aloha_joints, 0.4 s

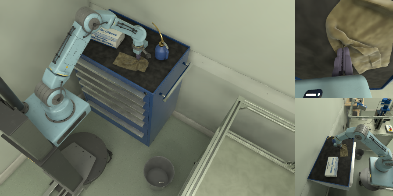R joints 8 44 -14 92 -1 53 -129, 599 -162 976, 0 0 -100, -100 4 0, 2. Torso joints 593. Base. Camera -229 -741 2095, 46 27 -85, 55 -84 2
[0.134, 0.776, -0.245, 1.600, -0.009, 0.925, -2.256, 0.03, 0.593, 0.000, 0.000, 0.000]

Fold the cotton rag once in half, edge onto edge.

[0.138, 0.735, -0.269, 1.615, 0.011, 0.963, -2.191, 0.01, 0.593, 0.000, 0.000, 0.000]
